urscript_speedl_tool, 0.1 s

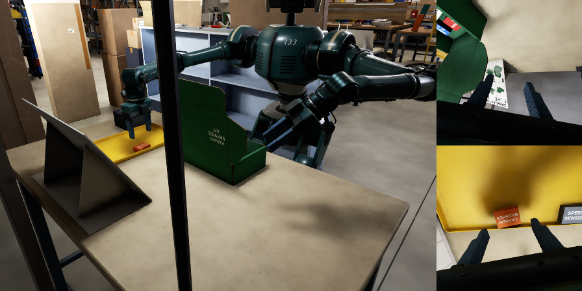R -302 445 1053, 1 100 0, 55 -1 83, 74. L 132 321 695, -76 65 0, 4 4 -100, 55. Base. Camera 527, 0 43 90, 100 1 0

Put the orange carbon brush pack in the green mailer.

speedl(in_tool([0.006, -0.009, 0.017, 0.00, 0.00, 0.00]), a=5) # right
rq_move(82) # right
speedl(in_tool([0.000, 0.000, 0.000, 0.00, 0.00, 0.00]), a=5) # left
rq_move(129) # left
set_base([0.000, 0.000, 0.00])
